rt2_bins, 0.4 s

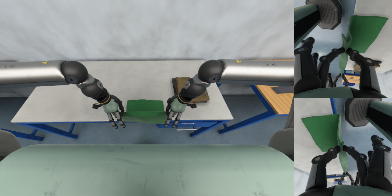R 353 -123 1037, -4 28 -96, -100 0 5, 1, tips 0 -15 145, 23 77 146, 0 3 146, -23 78 145. L 348 146 1038, -5 -29 -95, 100 0 -5, 1, tips 0 17 144, 23 -78 145, 0 -2 146, -23 -77 145. Base. Head 0 58. Camera 123 0 1565, 53 0 -85, 0 -100 0

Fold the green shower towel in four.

0 129 130 104 125 128 130 255 128 128 128 128 128 128 128 128 128 128 128 128 129 130 104 131 128 128 255 128 128 128 128 128 128 128 128 128 128 128 128 128 128 128 128 128
